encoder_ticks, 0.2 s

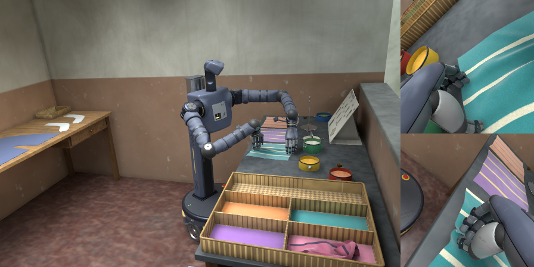R joints 56 19 -59 102 89 -87 -48, 396 28 794, 0 1 -100, -51 86 1, 1, tips 16 33 123, 21 53 124, 4 46 125, -12 47 122, -28 90 109. L joints 87 44 -97 91 98 -45 -17, 584 128 798, 1 -1 -100, -51 86 -1, 70, tips 15 -4 124, 21 -89 125, 4 -89 126, -12 -90 122, -27 -91 109. Torso joints 552. Base. Camera 1634 -1478 1630, -72 61 -34, 67 74 -8
2681,2269,1379,3212,3062,1054,1505,1,16,33,123,21,53,124,4,46,125,-12,47,122,-28,90,109,3043,2550,946,3086,3168,1539,1856,70,15,-4,124,21,-89,125,4,-89,126,-12,-90,122,-27,-91,109,552,0,0,2048

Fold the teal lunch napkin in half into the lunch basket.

2678,2269,1378,3209,3061,1055,1502,0,16,39,122,21,52,123,4,44,124,-12,47,122,-28,91,109,3040,2550,944,3084,3169,1543,1852,70,15,-4,124,21,-89,125,4,-89,126,-13,-89,122,-27,-91,109,551,0,0,2048
